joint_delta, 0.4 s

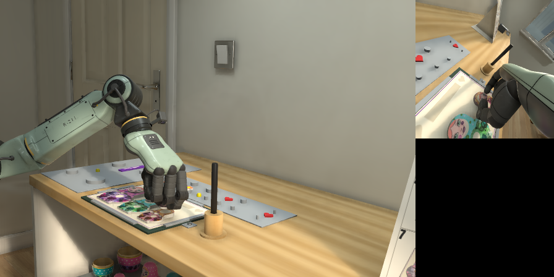R joints 58 27 97 -28 -97 40, 340 -568 824, 0 0 -100, -31 -95 0, 8, tips 22 36 129, 24 73 130, 8 52 83, -13 49 74. Torso joints 525. Camera -414 -1090 1140, 86 48 -18, 49 -87 3

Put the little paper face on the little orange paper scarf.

R500497495501507504497t499501499i500497498m500500501r500500500
